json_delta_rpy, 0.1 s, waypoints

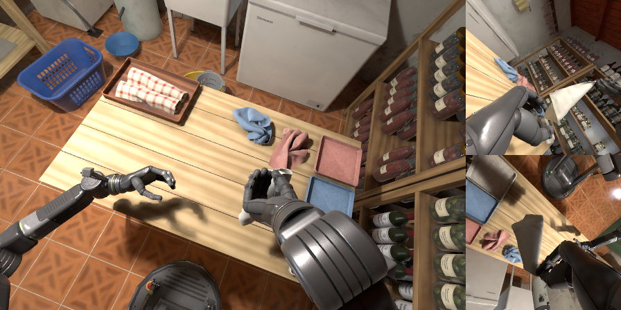R 544 -122 457, 90 14 -42, -44 23 -87, 0, tips 10 46 122, 21 46 124, 4 56 126, -12 50 121, -27 49 109. L 481 138 189, -25 -95 17, -97 26 -1, 34, tips 15 -22 124, 21 -71 125, 4 -72 126, -13 -72 122, -27 -74 109. Base. Camera 385 -48 858, 39 5 -92, 34 -93 9

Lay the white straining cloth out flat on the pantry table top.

{"right": {"position": {"x": 1.3, "y": -1.3, "z": 0.6}, "rotation": {"roll": -6.6, "pitch": -1.6, "yaw": 9.2}, "thumb": {"thumb_x": 6.1, "thumb_y": 6.9, "thumb_z": -2.1}, "index": {"index_x": -0.7, "index_y": -4.5, "index_z": -2.0}, "middle": {"middle_x": 0.2, "middle_y": -4.0, "middle_z": -1.7}, "ring": {"ring_x": 0.0, "ring_y": -0.2, "ring_z": 0.0}, "little": {"little_x": -0.1, "little_y": -0.1, "little_z": 0.0}}, "left": {"position": {"x": 2.6, "y": -14.5, "z": 3.8}, "rotation": {"roll": -5.9, "pitch": 2.1, "yaw": 0.6}, "thumb": {"thumb_x": 0.2, "thumb_y": -0.3, "thumb_z": 0.7}, "index": {"index_x": 0.0, "index_y": -0.5, "index_z": 0.3}, "middle": {"middle_x": 0.0, "middle_y": 0.5, "middle_z": 0.3}, "ring": {"ring_x": 0.0, "ring_y": 0.1, "ring_z": 0.0}, "little": {"little_x": -0.1, "little_y": -0.8, "little_z": 0.0}}, "base": {"forward": 0.6, "left": 0.0, "turn_left": 0.0}}
